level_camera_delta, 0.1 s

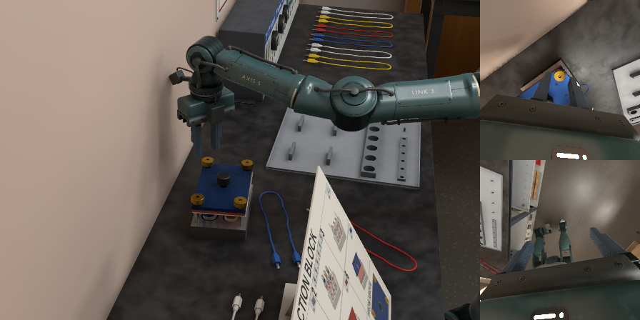R 781 562 1644, 0 100 0, 94 0 35, 110. L -58 764 1295, 0 100 0, 82 0 57, 33. Base. Camera 889, 1 52 85, 100 -2 0

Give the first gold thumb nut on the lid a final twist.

R500500500 L500501499500500500500 B500500500
